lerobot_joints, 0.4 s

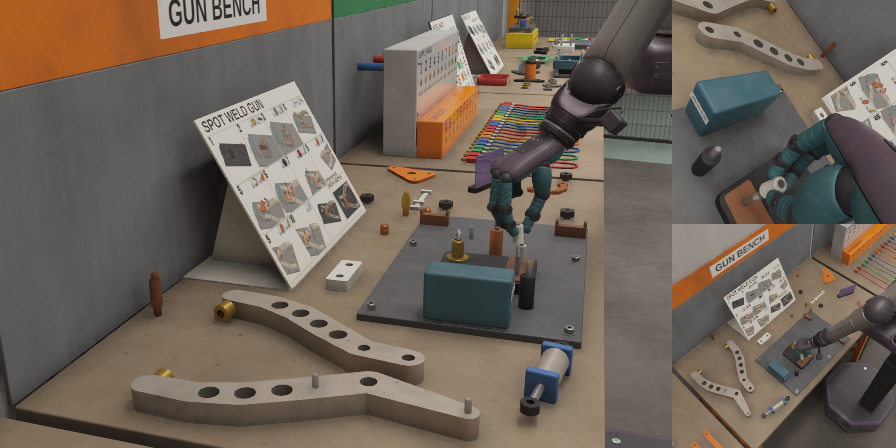R joints -94 61 -29 116 14 -19 40, 288 388 114, 1 1 -100, 86 51 1, 6, tips 15 35 123, 24 56 125, 7 54 125, -10 43 56, -22 42 51. Torso joints 901. Base. Camera 192 1502 487, 31 -90 -32, -95 -32 -1
{"j1.pos": -93.7, "j2.pos": 61.3, "j3.pos": -29.3, "j4.pos": 115.9, "j5.pos": 13.6, "j6.pos": -18.6, "j7.pos": 40.0, "grip.pos": 6, "thumb_x.pos": 15.3, "thumb_y.pos": 34.5, "thumb_z.pos": 123.3, "index_x.pos": 23.6, "index_y.pos": 56.3, "index_z.pos": 125.0, "middle_x.pos": 6.6, "middle_y.pos": 53.9, "middle_z.pos": 125.2, "ring_x.pos": -10.0, "ring_y.pos": 43.3, "ring_z.pos": 56.0, "little_x.pos": -21.8, "little_y.pos": 41.7, "little_z.pos": 51.0, "t1.pos": 901.3, "forward.pos": 0.0, "left.pos": 0.0, "turn_left.pos": 0.0}

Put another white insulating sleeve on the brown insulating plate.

{"j1.pos": -98.6, "j2.pos": 64.5, "j3.pos": -31.9, "j4.pos": 116.5, "j5.pos": 18.1, "j6.pos": -20.2, "j7.pos": 40.2, "grip.pos": 0, "thumb_x.pos": 14.9, "thumb_y.pos": 49.6, "thumb_z.pos": 117.9, "index_x.pos": 22.3, "index_y.pos": 49.5, "index_z.pos": 122.8, "middle_x.pos": 5.6, "middle_y.pos": 46.8, "middle_z.pos": 121.9, "ring_x.pos": -10.2, "ring_y.pos": 42.8, "ring_z.pos": 55.5, "little_x.pos": -21.4, "little_y.pos": 41.5, "little_z.pos": 51.2, "t1.pos": 901.3, "forward.pos": 0.0, "left.pos": 0.0, "turn_left.pos": 0.0}
